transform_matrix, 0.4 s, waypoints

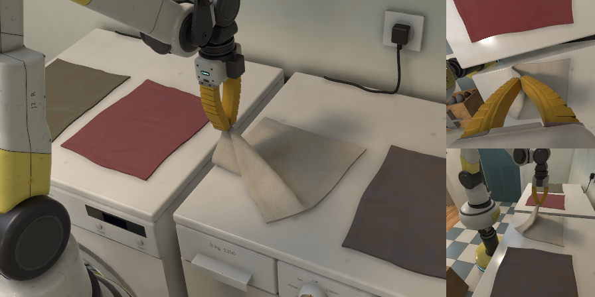R 506 -55 96, 0 0 -100, 100 -6 0, 0. Camera -336 -608 830, 65 44 -62, 50 -86 -8
matrix: 0.056 0.998 -0.001 0.506 0.998 -0.056 0.000 -0.055 0.000 -0.001 -1.000 0.096; gripper: 0.000

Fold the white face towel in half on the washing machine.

matrix: 0.065 0.998 0.002 0.520 0.998 -0.065 0.001 -0.056 0.001 0.002 -1.000 0.097
